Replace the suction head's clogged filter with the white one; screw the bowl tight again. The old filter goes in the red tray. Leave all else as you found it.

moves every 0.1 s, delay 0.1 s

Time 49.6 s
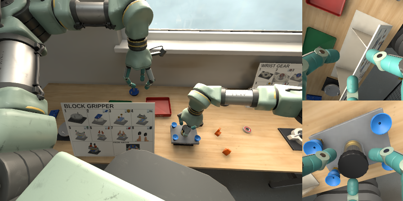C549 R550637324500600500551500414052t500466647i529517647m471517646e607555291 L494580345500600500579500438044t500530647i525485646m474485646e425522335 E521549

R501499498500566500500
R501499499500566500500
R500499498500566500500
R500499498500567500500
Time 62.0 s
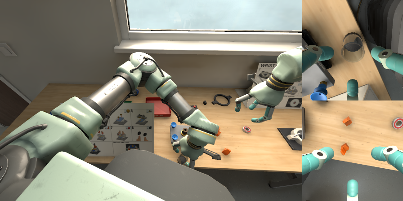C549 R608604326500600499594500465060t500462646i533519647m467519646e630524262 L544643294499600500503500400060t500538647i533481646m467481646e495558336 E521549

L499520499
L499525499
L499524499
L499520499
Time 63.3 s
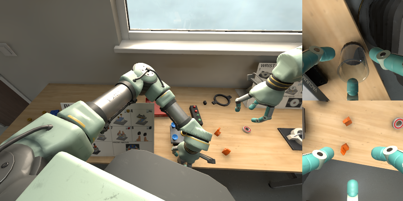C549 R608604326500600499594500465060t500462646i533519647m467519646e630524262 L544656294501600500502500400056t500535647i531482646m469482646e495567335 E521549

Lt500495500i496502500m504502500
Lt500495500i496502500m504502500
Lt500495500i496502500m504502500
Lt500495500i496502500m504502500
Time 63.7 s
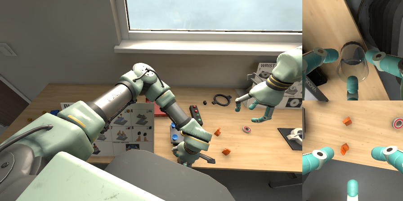C549 R608604326500600499594500465060t500462646i533519647m467519646e630524262 L544656294501600500503500400043t500528647i526485646m474485646e495567335 E521549

Lt500499500i496502500m499500500
Lt500499500i500501500m501501500
Lt500490496i489507495m512508495
Lt500482493i481511491m521513490
Lt500482492i480512490m522513489
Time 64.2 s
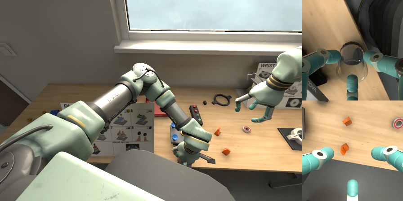C549 R608604326500600499594500465060t500462646i533519647m467519646e630524262 L544656294501600500503500400037t500525647i523487646m476486646e495567335 E521549

Lm520512490
L499498500
L499494500m520513490
L499491500
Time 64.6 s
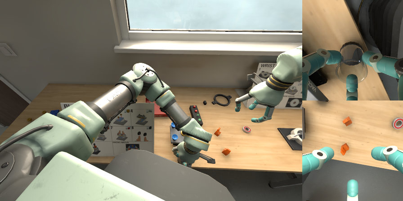C549 R608604326500600499594500465060t500462646i533519647m467519646e630524262 L544656294501600500503500400036t500524646i523487646m477486646e495567335 E521549

L498492500
L498495500
hold
hold
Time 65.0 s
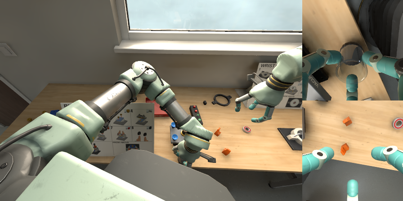C549 R608604326500600499594500465060t500462646i533519647m467519646e630524262 L544654294501600500503500400036t500524646i523487646m477486646e495566335 E521549

hold
R496496500503501507500 L499489500
R493494501505501515500 L499479501e497489503
R492493502507501521500 L499465502
R492494503507501522500 L499457502500501498500
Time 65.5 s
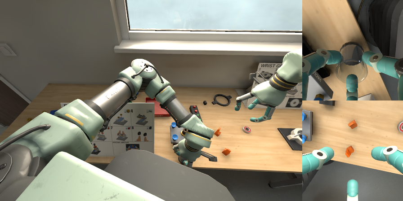C549 R607603326489599503593511464060t500462646i533519647m467519646e632525260 L544650294501600500503500400036t500524646i523487646m477486646e495564336 E521549

R492494504507501522500 L498452503499502493500
R491494504507501522500 L497452504498503488500
R490493504508501523500 L497454507496504485500
R490494504508501523500 L499455510496504483500
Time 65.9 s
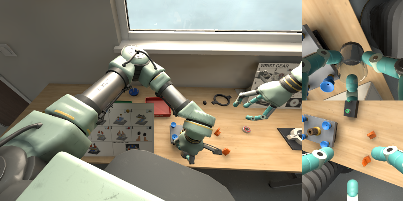C549 R603601328464592511586538465060t500462646i533519647m467519646e637533254 L544634296510600499501498400036t500524646i523487646m477486646e489554339 E521549

R491494503507501523500 L501457514496504483500i479512490m521514489
R491494503507501522500 L504459517496504482500i481511491m520514490
R491494503507501522500e504523495 L506462521496504483500
R491495504508501522500 L508464524496504483500m520513490
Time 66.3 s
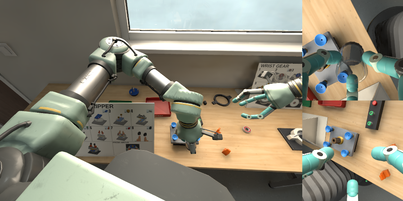C549 R600599330440578519572563469060t500462646i533519647m467519646e641542249 L546619301530595493495494400036t500524646i522486646m477486646e474549344 E521549

R490495504507501522500 L510467528496504483500
R490494504507501522500 L512469530496504482500
R490494503507501522500 L513472532496504482500
R490496503507501523500 L513474533496504482500
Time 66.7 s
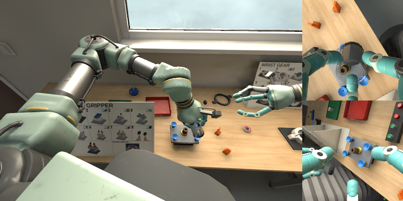C549 R597595332422558526552582475060t500462646i533519647m467519646e642549247 L550606311548586486488491401036t500524646i522486646m477486646e459548346 E521549

R490496503507501523500 L513474533496504483500
R490495504507501523500 L513474533496504483500
R489495504507501522500 L513474533496504483500
R489495504508501522500 L513474533497504482500
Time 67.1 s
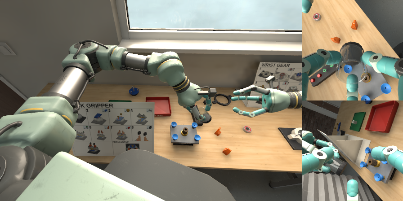C549 R594594334410532530527594482060t500462646i533519647m467519646e642559246 L556597322564574479481489402036t500524646i522486646m477486646e449552346 E521549

R489496504507502522500 L513474533497504482500
R489495503507501523500e490528508 L513475533496504482500
R489495504507501523500 L513474533496504482500
R489495504508501523500 L513475532496503483500
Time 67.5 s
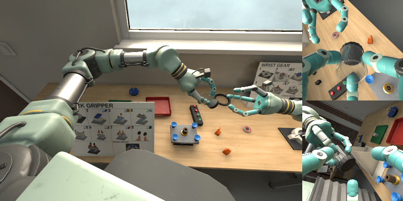C549 R590592335406504533501599490060t500462646i533519647m467519646e640570247 L562588334577558473474489404036t500524646i522486646m477486646e446559345 E521549

R488496504507501522500 L511478528497503485500
R488496504507501522500 L509482522498503487500
R488495504507501522500 L505488513
R489496503507501521500
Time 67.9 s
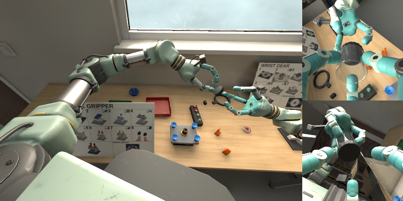C549 R587590337409476533474597498060t500462646i533519647m467519646e636581250 L566581344584543468468491406036t500524646i522486646m477486646e448567344 E521549

R491496501505501515500 L499497500500500499500
hold
hold
L499499498
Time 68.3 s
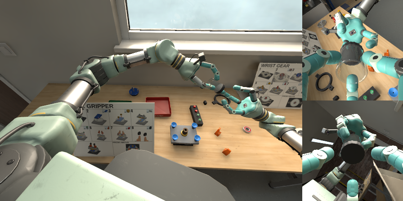C549 R585589338415459533458591504060t500462646i533519647m467519646e631589252 L566580345585541467468491406036t500524646i522486646m477486646e449568344 E521549

hold
R497499500t500503500i497498500m502499500
R491496502t500505499i493496498m507496498
R485492505t500503500i498499500m502499500
R482490505t500506499i492495498m508495498
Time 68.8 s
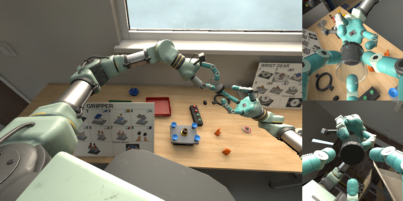C549 R583589339415459532458591504052t500465646i529517646m471517646e631589252 L566581345585541467468491406036t500524646i522486646m477486646e449568344 E521549

R484490505t500499501i502501501m498501501
R486492504
R488493504
R491495502t500499500 Li482512491
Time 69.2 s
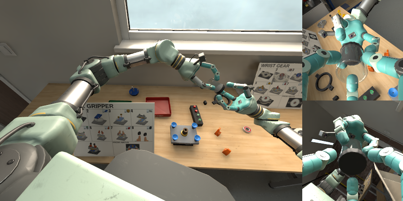C549 R578586341415459532458591504052t500466647i529517646m471517646e630589253 L566581344585541467468491406036t500524646i522486646m477486646e449568344 E521549

R495497500
hold
hold
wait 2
Rt500505500i496498500m504498500
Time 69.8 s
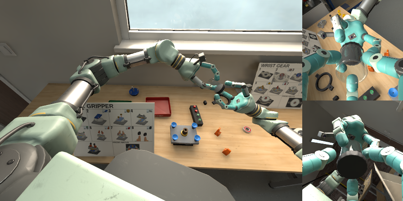C549 R577586341415459532458591504054t500465647i530517647m470517646e630589254 L566581344585541467468491406036t500524646i523487646m477486646e449568344 E521549

hold
Rt500505500i496498500m504498500
Rt500505500i496497500m504498500
Rt500505500i496497500m504498500
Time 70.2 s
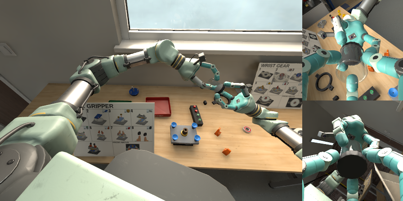C549 R577586341415459533458591504045t500470647i527515647m473515646e630589254 L566581344585541467468491406036t500524646i523487646m477486646e449568344 E521549

Rt500501500i496497500m504498500
Rt500499500i495498500m499500500
R499498499t500508497i492496497m508495497
Rt500521491i478488488m523486488
Rt500526488i473484483m529483483
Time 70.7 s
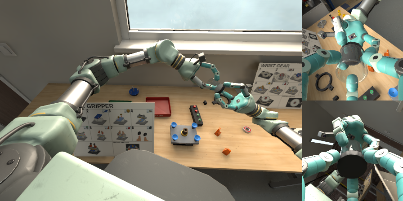C549 R577586341415459533458591504040t500472647i523513647m475515647e630589254 L566581344585541467468491406036t500524646i523487646m477486646e449568344 E521549

Rt500524489
Rt500523490i474484485
Rm527483485
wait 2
Lt500492497i490506496m511507496
Lt500501500i499500500m501500500
Lt500501500i501499500m499499500
Lt500502500i502499500m498499500
Lt500503500i503498500m497498500
Lt500507500i506497500m495497500
Li505498500
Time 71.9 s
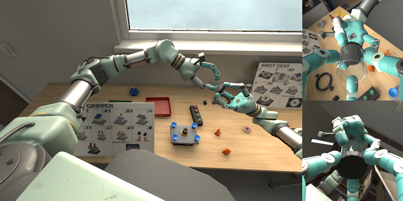C549 R577586341415459533458591504037t500474646i522513646m476514646e630589254 L566581344585541467468491406042t500527647i525485646m474484647e449568344 E521549

Li503499500m498499500
hold
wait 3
R502500497 L496497500
R509503494 L492495502
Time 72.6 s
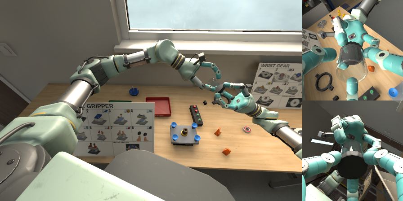C549 R577586341415459533458591504037t500474646i522513646m476514646e630589254 L566581345585541467468491406052t500534647i529483646m471482647e449568344 E521549

R516506492500499498500e500496502 L485493502499498502500
R519507491501497494500e501491505 L478493501499495505500
R519506492503495488500i475483485 L475498496498492509500
R517507492504494483500 L478508487498489513500
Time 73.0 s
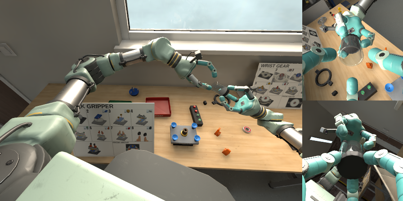C549 R582588339413461531460592504037t500474646i522513646m476514646e631588253 L562579345585543469470490405052t500534647i529483646m471483647e445566344 E521549

R516506493505493480500 L484516480497486517500
R516506492505492479500 L488520476497485518500
R516506492506492479500 L490521475496485518500
R515507492505491479500 L491522475496485518500
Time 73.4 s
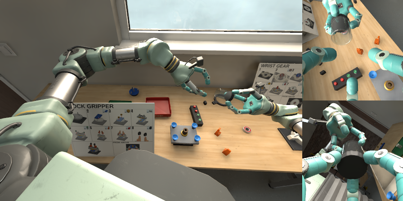C549 R589592336404483521484598507037t500474646i522513646m476514646e632582257 L556585340579559481490482402052t500534647i529483646m471483647e440558344 E521549

R514507492505491478500 L491522475496485519500
R513507492505491478500 L492523477496485519500
R512507491506492478500 L492525479496485518500
R512508491506492479500 L493527480496485518500
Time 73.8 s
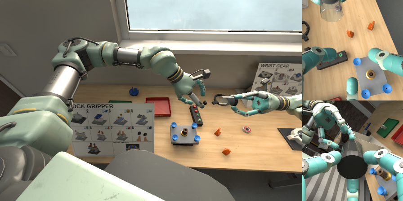C549 R594596334401507511509599513037t500474646i522513646m476514646e632574261 L553594332566574491512478403052t500534647i529483646m471483647e443550345 E521549

R512508491505492479500 L494528482497485518500
R512508491505492479500 L495529485497484519500
R511508490505492478500 L496531488497484518500
R511508490505492478500 L497531491497485518500
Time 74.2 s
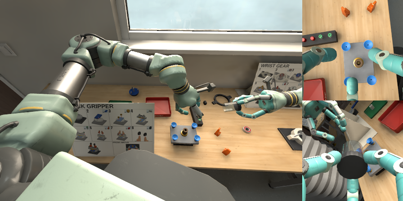C549 R599600331405531503531593521037t500474646i522513646m476514646e632567264 L551605327549587499535479409052t500534647i529483646m471483647e452547345 E521549

R510508490505492478500 L498532493497485518500
R510508491505492478500 L499532495496485518500
R510508491505492479500 L499533497496485518500
R511509491505492479500 L499533498496485518500
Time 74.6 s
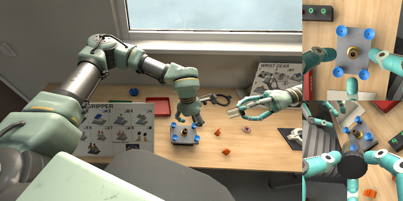C549 R604604328417555497552580531037t500474646i522513646m476514646e634560262 L550617325529596502555485418052t500534647i529483646m471483647e465547345 E521549

R511509491505492479500e502480498 L500533499497485518500
R510509490505491478500e503482495 L501533499497485518500
R510508490505491478500e504482495 L500534499498487515500
R510510490505492478500 L499538499498492510500
